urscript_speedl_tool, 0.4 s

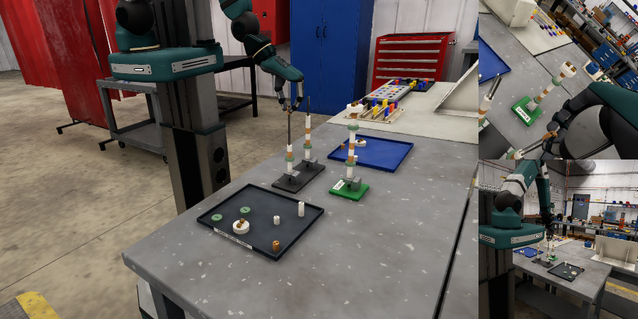R 120 228 825, 1 100 4, 85 1 -53, 6, tips 15 35 124, 21 57 125, 4 55 125. Base. Camera 473, -3 42 91, 100 8 0

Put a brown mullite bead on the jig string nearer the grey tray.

speedl(in_tool([0.000, 0.000, 0.000, 0.00, 0.00, 0.00]), a=5)
rq_move(243)
set_thumb([0.000, -0.016, 0.006])
set_index([-0.002, 0.008, 0.003])
set_middle([-0.001, 0.001, 0.003])
set_base([0.000, 0.000, 0.000])
